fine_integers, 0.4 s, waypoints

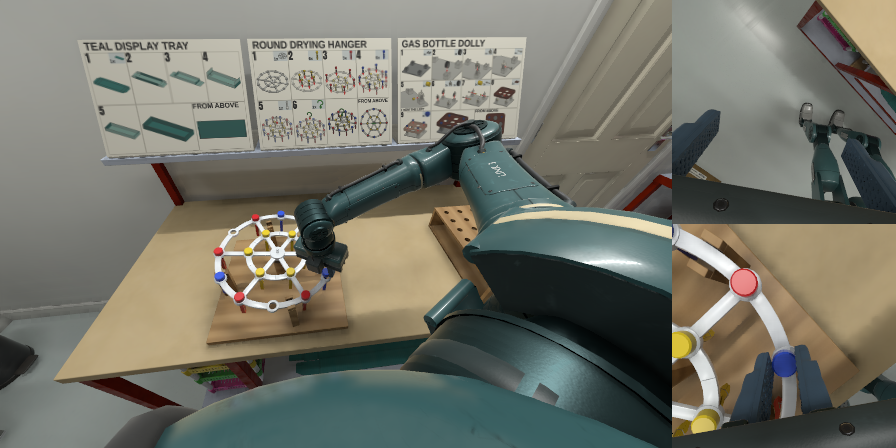R 387 -243 944, 11 -18 -98, -87 -49 -1, 21. L 403 399 1162, 0 0 -100, 0 -100 0, 110. Base. Head -37 42. Camera 93 -50 1413, 59 -45 -66, -61 -79 0
38727,-24318,94370,26125,-15326,2869,2092,40335,39895,116222,31410,22,53,11000,0,0,0,-6530,7278

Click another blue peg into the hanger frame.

38865,-24426,94471,26085,-15264,2711,46,40577,39806,116181,31418,21,7,11000,48,53,2,-6519,7281
